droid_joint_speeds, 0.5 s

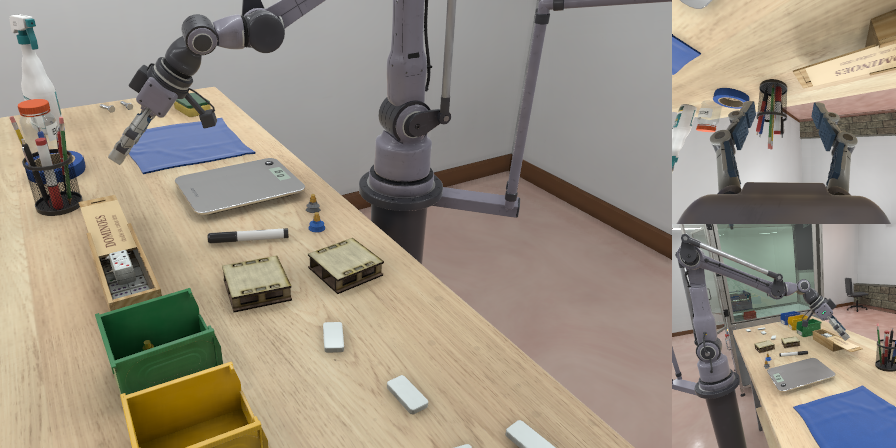R joints 53 2 117 -15 54 25, 266 -435 135, 18 -60 -78, 95 30 0, 76. Camera 1057 182 529, -83 -25 -51, -29 96 0

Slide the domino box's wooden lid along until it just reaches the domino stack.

[-0.02, -0.12, -0.11, -0.02, -0.01, 0.03, 0.00]
